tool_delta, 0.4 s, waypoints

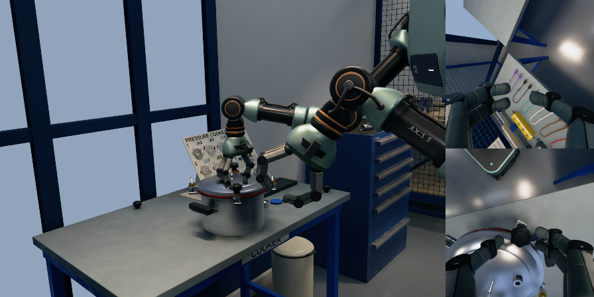R 30 355 1191, 0 100 0, -82 0 -58, 47, tips 0 -33 145, 12 32 146, -12 31 146. L 87 237 699, -57 81 13, 79 58 -18, 25, tips 0 22 130, 12 -20 131, -12 -20 130. Base. Camera 556, -1 20 98, 100 4 0

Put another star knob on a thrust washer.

R490459449499500502499t500500500i500500500m500501500 L499500500500500500500t500501500i500500500m500500500 B500500500
